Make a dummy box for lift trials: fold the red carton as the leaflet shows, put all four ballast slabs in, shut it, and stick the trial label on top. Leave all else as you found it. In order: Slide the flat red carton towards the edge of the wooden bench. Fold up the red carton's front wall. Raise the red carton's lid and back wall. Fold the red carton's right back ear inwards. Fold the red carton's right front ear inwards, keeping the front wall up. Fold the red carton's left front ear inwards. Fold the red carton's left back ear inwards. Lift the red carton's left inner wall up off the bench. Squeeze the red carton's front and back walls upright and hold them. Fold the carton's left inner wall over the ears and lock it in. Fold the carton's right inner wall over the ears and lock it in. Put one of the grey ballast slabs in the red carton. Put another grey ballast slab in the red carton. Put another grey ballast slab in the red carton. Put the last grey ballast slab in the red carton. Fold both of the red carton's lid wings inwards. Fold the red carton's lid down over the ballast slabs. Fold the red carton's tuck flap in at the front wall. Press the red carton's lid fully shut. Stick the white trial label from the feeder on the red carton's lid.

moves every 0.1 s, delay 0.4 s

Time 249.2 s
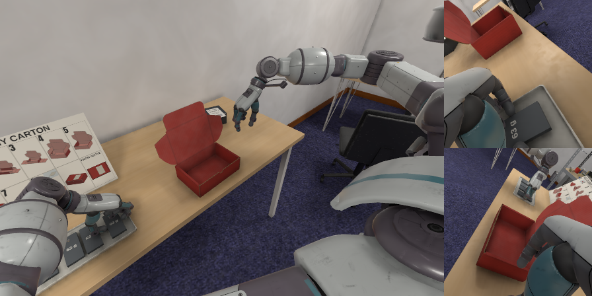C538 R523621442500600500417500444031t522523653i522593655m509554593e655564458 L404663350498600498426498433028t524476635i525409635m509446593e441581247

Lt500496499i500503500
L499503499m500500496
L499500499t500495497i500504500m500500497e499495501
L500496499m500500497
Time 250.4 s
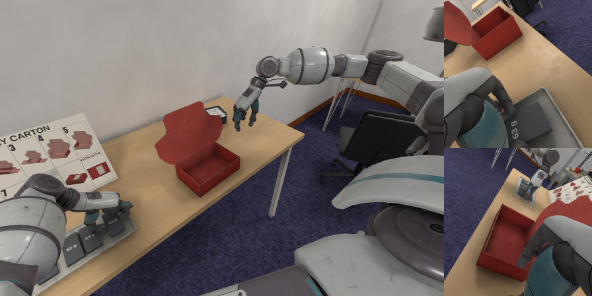C538 R523621442500600500417500444031t522523653i522593655m509554593e655564458 L404661350498600497426496433025t524474634i525412635m509445585e441579247

L501499500t500492498i501508497m500499497
hold
hold
hold
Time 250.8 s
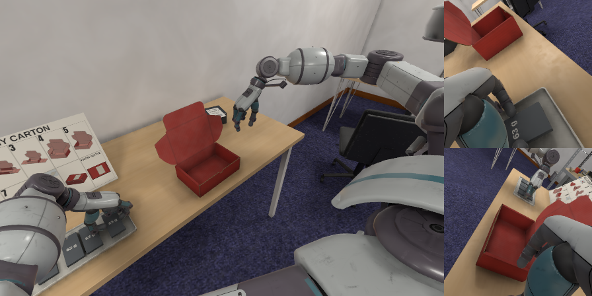C538 R523621442500600500417500444031t522523653i522593655m509554593e655564458 L404661350498600497426496433025t525474634i525412636m509445581e441579247

L500491500
L500484500
L500486500
hold
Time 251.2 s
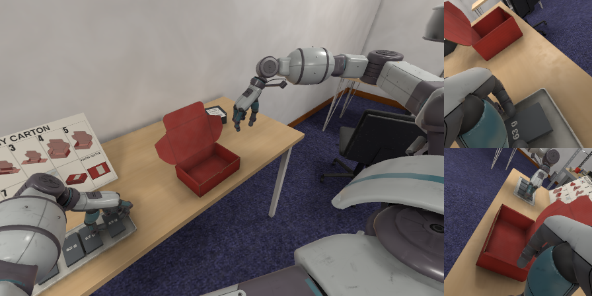C538 R523621442500600500417500444031t522523653i522593655m509554593e655564458 L404661350498600497426496433025t524474634i525412635m509444579e441579246

hold
L500500500
L500497500
L501481500
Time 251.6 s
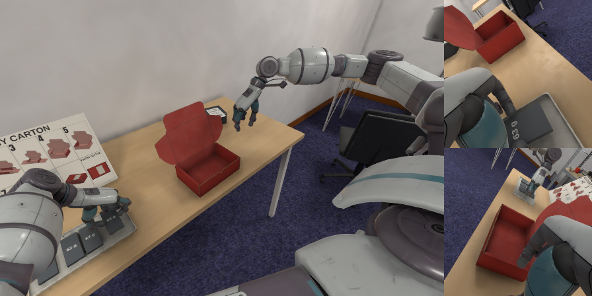C538 R523621442500600500417500444031t522523653i522593655m509554593e655564458 L404656350497600497426496433025t524474634i525412635m509444579e441578246

L504464502
L511455507e499484496
L520458513e499486498
L531468522500499499500e499493501
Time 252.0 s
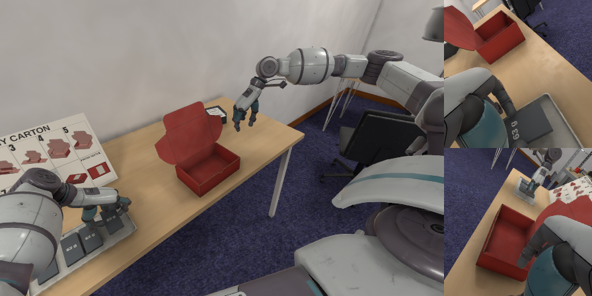C538 R523621442500600500417500444031t522523653i522593655m509554593e655564458 L404656350498600497426496433025t524474634i525412635m509444579e441578245

L540480528e499497503
L545489531501499498500e498498506
L546492531e498498507
L546493532
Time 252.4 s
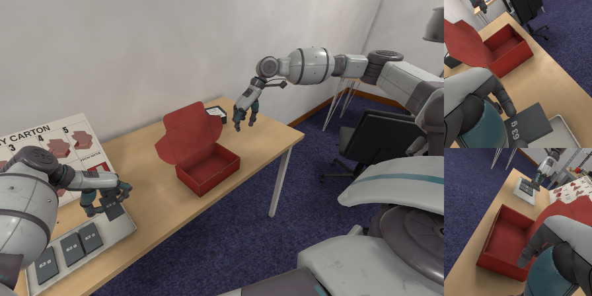C538 R523621442500600500417500444031t522523653i522593655m509554593e655564458 L409641352497600497426496433025t524474634i525412635m509444579e441573243

L546494532501499499500
L547495532502499498500
L547494532502499498500e496500518
L545494533e496500520
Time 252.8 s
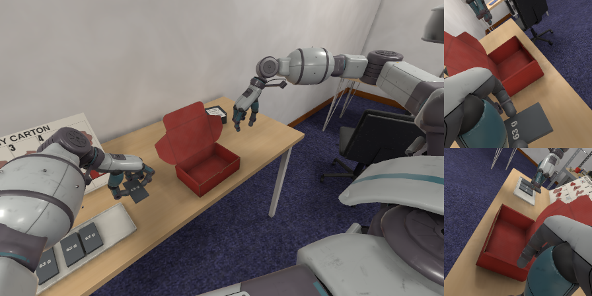C538 R523621442500600500417500444031t522523653i522593655m509554593e655564458 L428634366499600498427497432025t524474634i525412635m509444579e440571246

L544495535501499499500e496501525
L543498538e496503530
L541500540e496503535
L540500540e496501538
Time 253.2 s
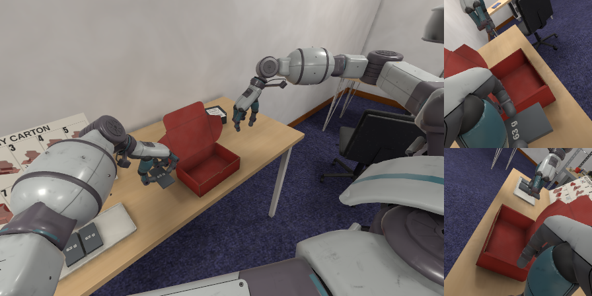C538 R523621442500600500417500444031t522523653i522593655m509554593e655564458 L448632378500600499428499431025t524474634i525412635m509444579e439572252

L540500540e498502540
L539503539e500504541
L536509537e501505537
L527524527e502511529
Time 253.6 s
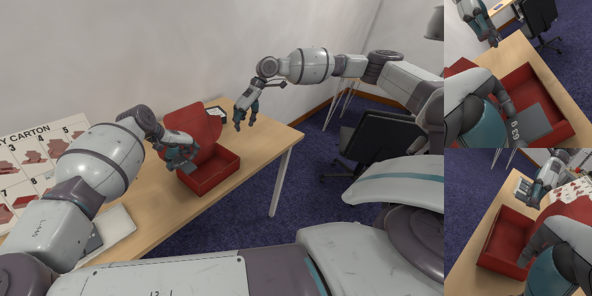C538 R523621442500600500417500444031t522523653i522593655m509554593e655564458 L465631394501600499429500430025t524474634i525412635m509444579e437573265

L517537517e503517519
L507545508e503519508
L501546502e503519503
L499545499e503519500
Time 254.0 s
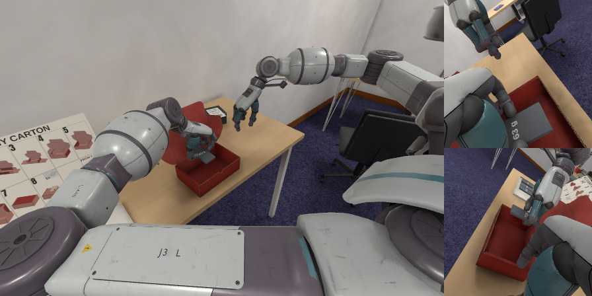C538 R523621442500600500417500444031t522523653i522593655m509554593e655564458 L481633409501600499429500430025t524474634i525412635m509444579e437574282

L499541499501500500500e503518500
L500530500
L500518500
L500509500
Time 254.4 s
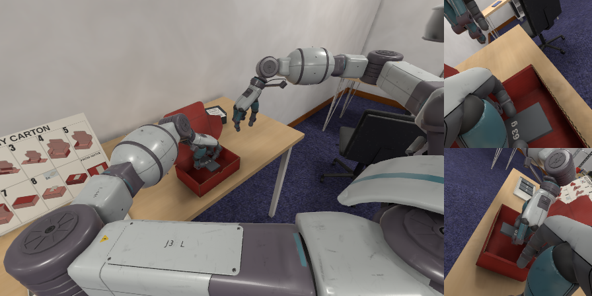C538 R523621442500600500417500444031t522523653i522593655m509554593e655564458 L484651412501600499429500430025t524474634i525412635m509444579e439581288

L500508499
hold
L500503500
hold
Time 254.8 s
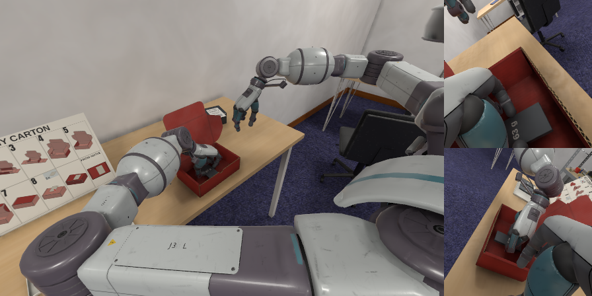C538 R523621442500600500417500444031t522523653i522593655m509554593e655564458 L484662412501600499428500430025t524474634i525412635m509444579e440587288

hold
L500500500
hold
hold
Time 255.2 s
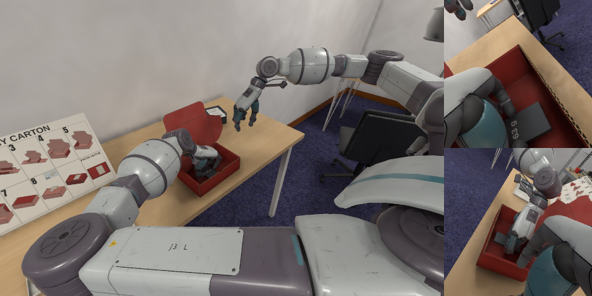C538 R523621442500600500417500444031t522523653i522593655m509554593e655564458 L484663412501600500428500430025t524473634i525412635m509444579e440587288

hold
L500500500
hold
hold
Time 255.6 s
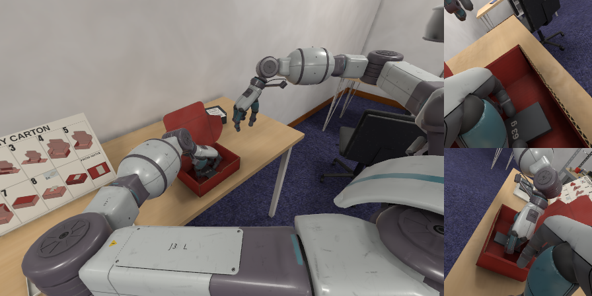C538 R523621442500600500417500444031t522523653i522593655m509554593e655564458 L484663412501600499428500430025t524474634i525412635m509444579e440587289

hold
Lt501493498
Lt500497499i500504499
Lt500501500i500500501
Li500499500
Lt500501500
Lt500502500i500498499
Lt500502500i500498500
Lt500505504i499495503m500500501
Lt500503503m500501506
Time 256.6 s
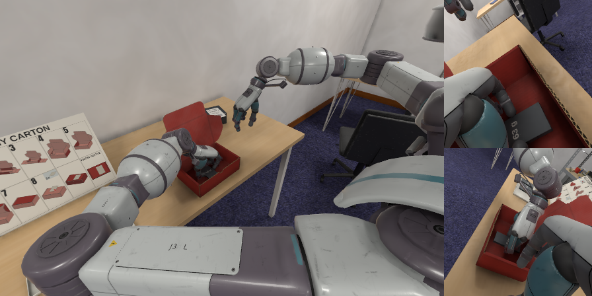C538 R523621442500600500417500444031t522523653i522593655m509554593e655564458 L484663412501600499428500430026t524474634i525411636m509444579e440587288

Lm500500507
Lm500500507
Lm500500507
Lm500501506
Lm500501505
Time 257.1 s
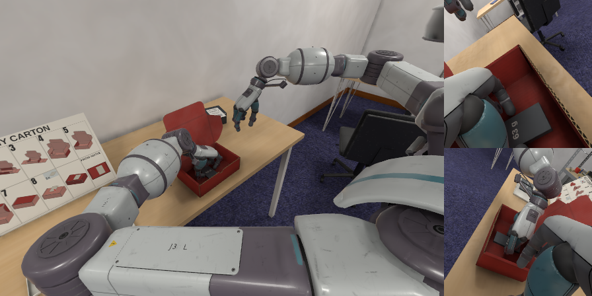C538 R523621442500600500417500444031t522523653i522593655m509554593e655564458 L484663412501600500428500430033t524479637i524406638m509445582e440587288

hold
Lt499500500
L500487500t499501502i499498502
L500466500
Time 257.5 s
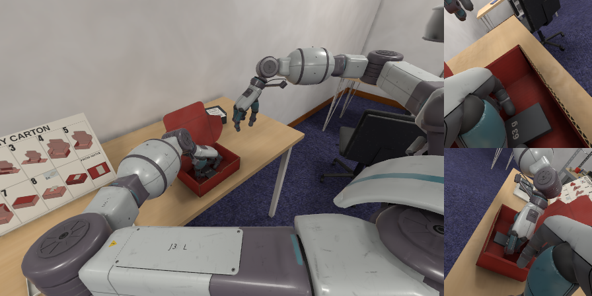C538 R523621442500600500417500444031t522523653i522593655m509554593e655564458 L484663412501600500428500430033t524479637i524406638m509445591e440587288

L499449500i499499502e496479497
L500444498e496475497
L495446494e496475492
L487451486e496478483
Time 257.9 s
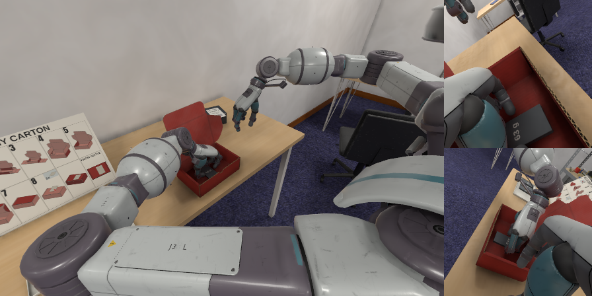C538 R523621442500600500417500444031t522523653i522593655m509554593e655564458 L484660412501600500428500430034t523479638i524405639m509446592e440587288

L475466475e497486473
L466482466e498492463
L460495460e500497458
L459500459e502499458
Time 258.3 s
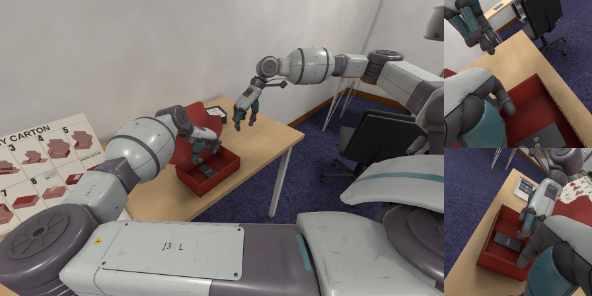C538 R523621442500600500417500444031t522523653i522593655m509554593e655564458 L483640411500600500429500430034t523480639i523404641m509446592e438578286

L459501460e503498460
L459502460e504498462
L458505461e504497467
L457505463
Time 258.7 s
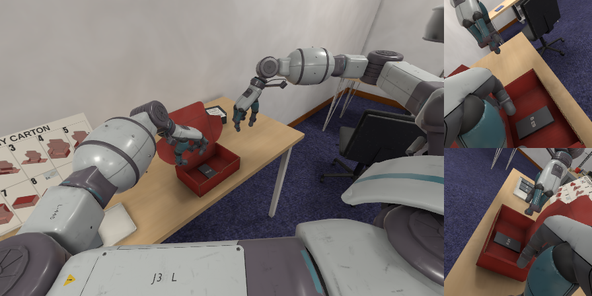C538 R523621442500600500417500444031t522523653i522593655m509554593e655564458 L469631397501600500429501430034t523480639i523404641m509446592e437574272

L456508465499501500500
L456510466
L455511467
L455512466e504498484
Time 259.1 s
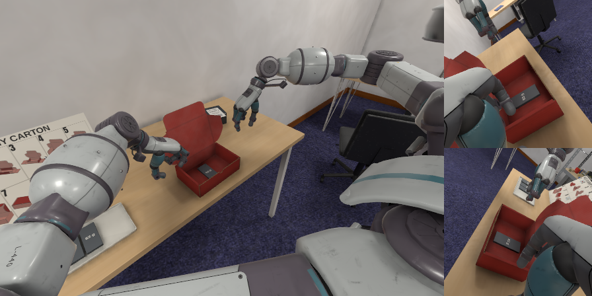C538 R523621442500600500417500444031t522523653i522593655m509554593e655564458 L451632381501600500428501430034t523480639i523404641m509446592e438573256

L455511467e503497488
L455511467499501501500e503499490
L455511467e502500493
L455512466
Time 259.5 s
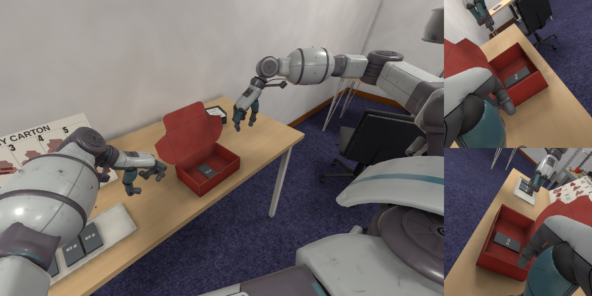C538 R523621442500600500417500444031t522523653i522593655m509554593e655564458 L433636367501600500428501431034t523480639i523404641m509446592e440574246

L455511466
L455511467500501501500
L455511467
L456512467e498501506
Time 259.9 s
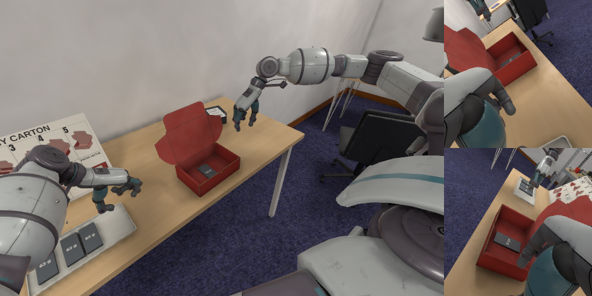C538 R523621442500600500417500444031t522523653i522593655m509554593e655564458 L414640354501600500427501432034t523480639i523404641m509446592e441573242

L467508476
L483503489
hold
hold
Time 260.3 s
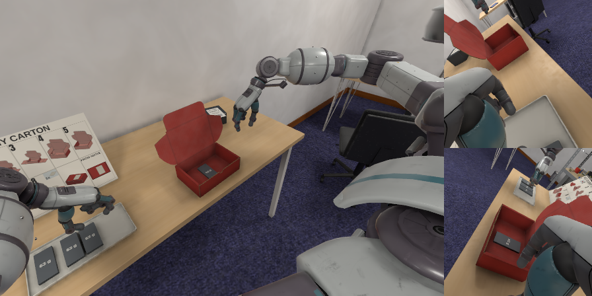C538 R523621442500600500417500444031t522523653i522593655m509554593e655564458 L396645340501600501427501432034t523480639i523404641m509446592e442575241

L501500500499501500500
hold
L499503500499500501500
L495512498497501504500
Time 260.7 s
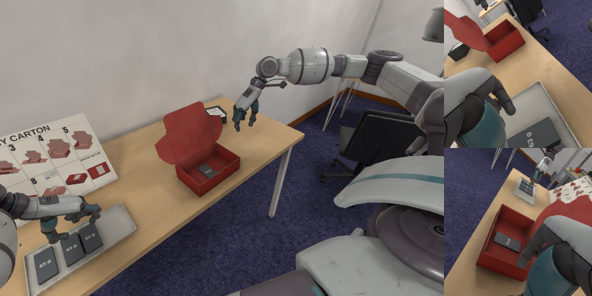C538 R523621442500600500417500444031t522523653i522593655m509554593e655564458 L389646336501600500427501432034t523480639i523404641m509446592e441575242

L493522495494502507500
L491528494493503508500
L491528494493503507500
L494523496496502505500
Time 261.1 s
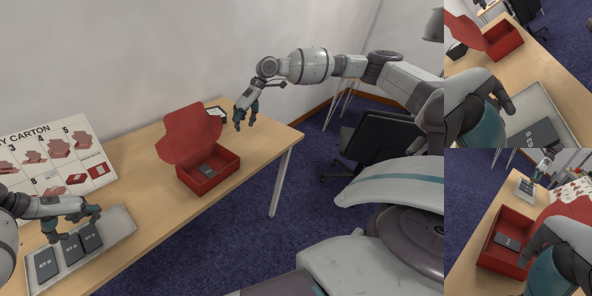C538 R523621442500600500417500444031t522523653i522593655m509554593e655564458 L389647336500600499426499433034t523480639i523404641m509446592e441575243

L498516498
L501508499
L501506500i500498501
L505506504i499497502
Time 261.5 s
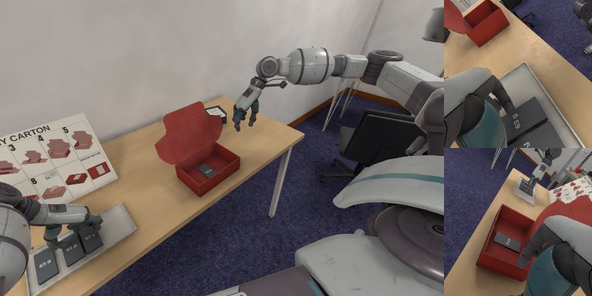C538 R523621442500600500417500444031t522523653i522593655m509554593e655564458 L385658333490599490424486436034t523480639i523404641m509446592e441577245

L509505509
L513505511i499494503
L513504511i499491503e499498501
L509504507i498490504
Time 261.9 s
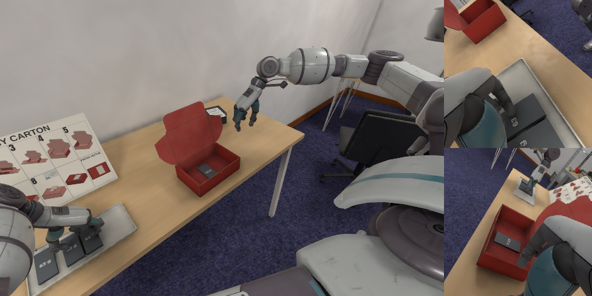C538 R524621442500600500417500444031t522523653i522593655m509554593e655564458 L385659333489599491424486436033t523480639i524407639m509446592e441578246

L504503504i498489504
L501500501499500500500i498489504
L502495502500500499500i498488503
L508494508505500495500
